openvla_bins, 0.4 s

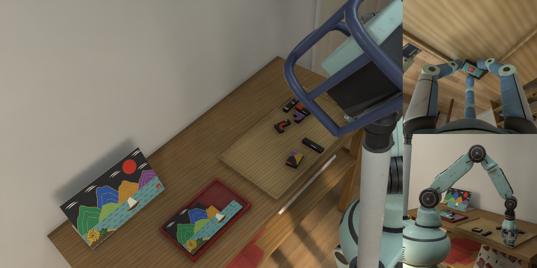R 595 -70 1597, 13 68 73, 62 -63 47, 33, tips 0 -24 147, 21 12 146, -21 13 147. Base. Camera 1221, -13 -68 -73

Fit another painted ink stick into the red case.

122 124 133 128 128 128 60 128 128 128 128 128 128 128 128 128 128 128 128
